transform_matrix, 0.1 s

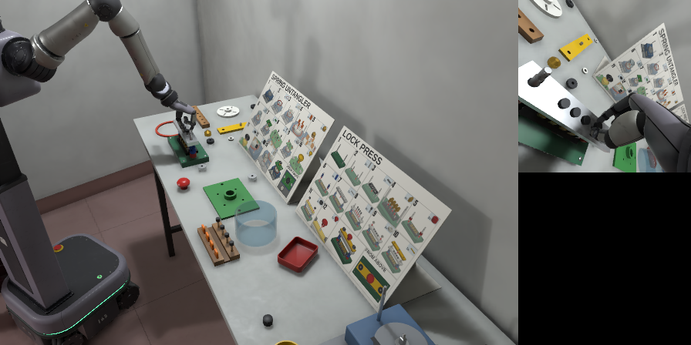R 395 -438 109, -16 -11 -98, 70 -71 -3, 4, tips 13 26 104, 14 49 105, 6 37 56, -8 35 50. Base. Camera -590 -1481 887, 66 49 -57, 59 -81 -2
matrix: 0.696 0.701 -0.155 0.395 0.694 -0.712 -0.107 -0.438 -0.185 -0.034 -0.982 0.109; gripper: 0.004; thumb: 0.013 0.026 0.104; index: 0.014 0.049 0.105; middle: 0.006 0.037 0.056; ring: -0.008 0.035 0.050
base: 0.000 0.000 0.000

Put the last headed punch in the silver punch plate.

matrix: 0.695 0.702 -0.155 0.395 0.694 -0.712 -0.106 -0.438 -0.185 -0.034 -0.982 0.102; gripper: 0.000; thumb: 0.013 0.031 0.103; index: 0.014 0.043 0.104; middle: 0.005 0.037 0.056
